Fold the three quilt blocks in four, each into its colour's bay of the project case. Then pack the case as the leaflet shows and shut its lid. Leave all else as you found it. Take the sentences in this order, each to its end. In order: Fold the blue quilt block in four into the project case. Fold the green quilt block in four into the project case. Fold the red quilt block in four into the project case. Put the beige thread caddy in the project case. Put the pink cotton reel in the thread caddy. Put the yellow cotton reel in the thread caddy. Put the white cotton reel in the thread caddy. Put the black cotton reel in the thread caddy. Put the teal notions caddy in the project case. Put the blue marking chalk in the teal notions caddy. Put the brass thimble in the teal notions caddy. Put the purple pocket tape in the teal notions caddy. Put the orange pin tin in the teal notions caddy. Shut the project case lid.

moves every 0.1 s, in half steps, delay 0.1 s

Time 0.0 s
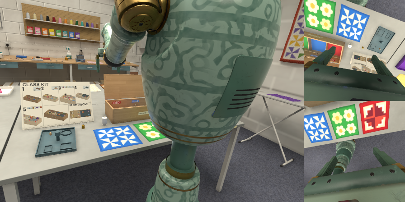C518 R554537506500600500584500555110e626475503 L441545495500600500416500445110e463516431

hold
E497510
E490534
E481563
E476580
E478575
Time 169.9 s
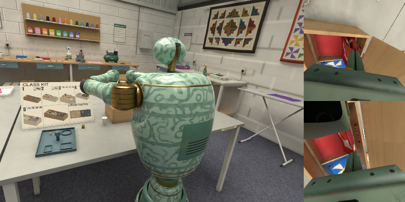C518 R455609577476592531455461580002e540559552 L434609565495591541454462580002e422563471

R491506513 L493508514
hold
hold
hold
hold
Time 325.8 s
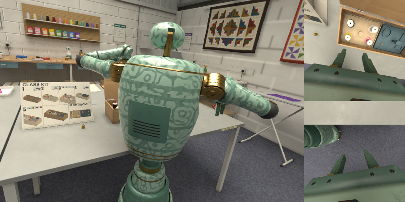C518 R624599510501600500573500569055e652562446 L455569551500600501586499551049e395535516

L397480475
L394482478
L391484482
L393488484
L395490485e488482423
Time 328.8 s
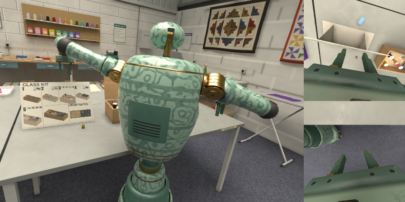C518 R624599509501600500573500569055e652562446 L354566544503600494586501551049e388513484

Le523450518
Le527450523
Le530452527
Le533456532
Le534462538
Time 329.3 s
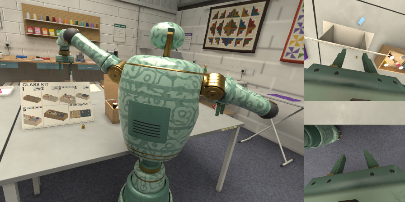C518 R624599509501600500573500569055e652562446 L354566544503600494586501551049e395500490

Le536466542
Le535472544
Le525482533
hold
hold
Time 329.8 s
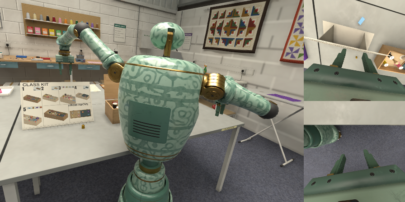C518 R624599510501600499573500569055e652562446 L354566544503600494586501551049e404492500

hold
B498501498
B494504494
B488507489
B482511483
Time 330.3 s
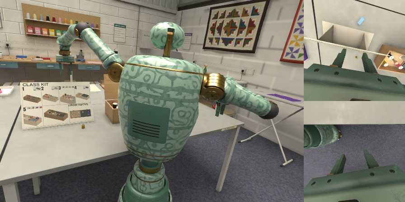C518 R624600508501600499573500568055e651562444 L354566545503600494587501550049e404492500

B477515477
B472519471
B467522467
B463524464
B460526461
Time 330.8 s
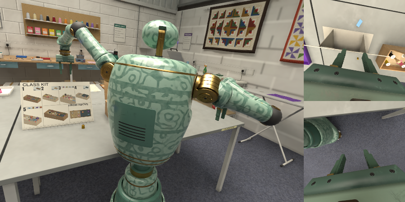C518 R617600488501600499579500561055e638562421 L352566549502600494591501542049e397492500

B458528458
B456529456
B456530456
B457529457
B458528458
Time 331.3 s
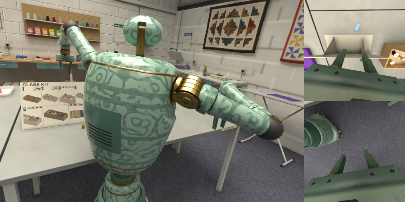C518 R601599455501600499588500548055e612562386 L349566556501600493596500527049e386492501

B459527460
B462525462
B466522466
B470519471
B475516476
